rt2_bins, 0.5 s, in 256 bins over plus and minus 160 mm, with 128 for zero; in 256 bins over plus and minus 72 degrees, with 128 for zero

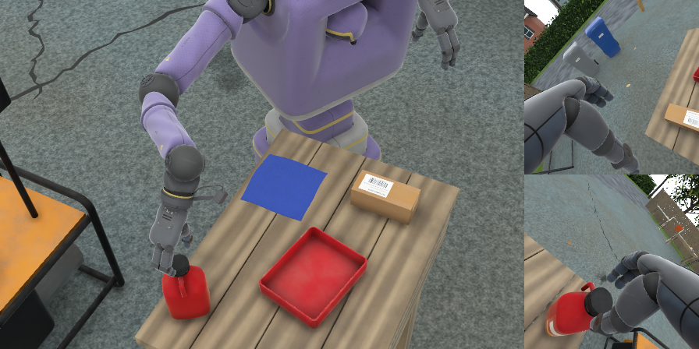R 509 -687 992, -1 -2 -100, 49 -87 1, 56, tips 17 4 106, 26 75 107, 7 75 107. L 482 -34 1192, 0 0 -100, -100 0 0, 83, tips 17 11 104, 26 -92 107, 7 -92 107. Camera 1289 -881 2112, -58 30 -75, 52 85 -6

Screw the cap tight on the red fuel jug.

0 128 128 128 128 128 204 83 128 128 128 128 128 128 128 128 128 128 128 128 128 128 128 0 128 128 128 128 128 128 128 128 128
